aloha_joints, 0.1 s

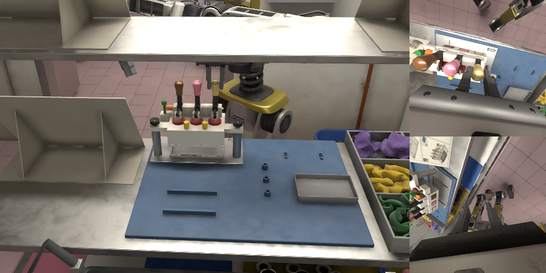R joints 116 76 -109 116 -58 77 44, 363 -242 1055, -2 47 -88, -13 -88 -46, 36. L joints 122 44 -97 119 -63 92 -67, 338 139 1114, 0 -1 -100, -62 79 -1, 26. Torso joints 430. Base. Camera 1169 859 1637, -62 -57 -54, -67 74 -2
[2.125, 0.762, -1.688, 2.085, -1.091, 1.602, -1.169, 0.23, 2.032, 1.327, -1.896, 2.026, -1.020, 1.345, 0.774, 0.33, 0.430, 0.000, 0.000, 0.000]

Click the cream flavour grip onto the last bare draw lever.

[2.114, 0.765, -1.694, 2.092, -1.104, 1.593, -1.167, 0.00, 2.031, 1.324, -1.897, 2.023, -1.019, 1.345, 0.774, 0.33, 0.430, 0.000, 0.000, 0.000]
